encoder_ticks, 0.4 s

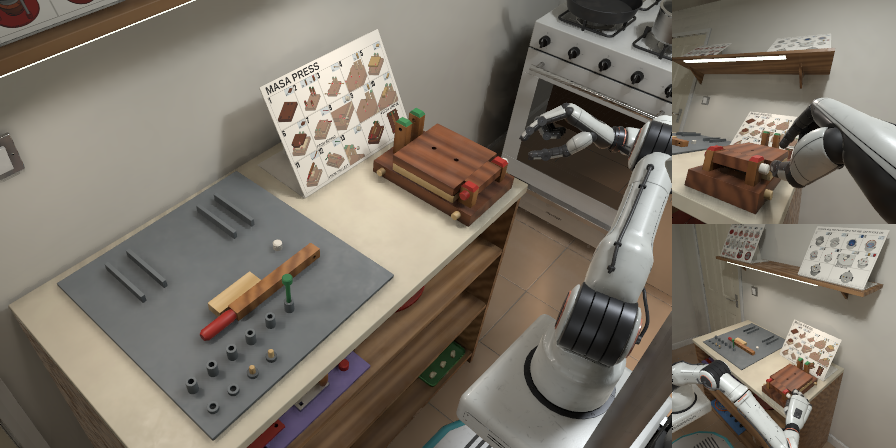R joints 74 58 70 32 135 -154, 465 -452 127, 55 67 -49, 64 3 76, 13, tips 22 41 177, 21 92 178, 9 60 104, -14 57 93, -30 55 84. Torso joints 480. Base. Camera -71 761 1070, 51 -50 -71, -70 -72 1
2886,2705,2840,2413,3581,301,13,22,41,177,21,92,178,9,60,104,-14,57,93,-30,55,84,480,0,0,2048

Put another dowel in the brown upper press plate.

2884,2682,2854,2419,3547,334,7,21,45,176,22,87,178,8,61,106,-14,57,93,-30,55,84,480,0,0,2048
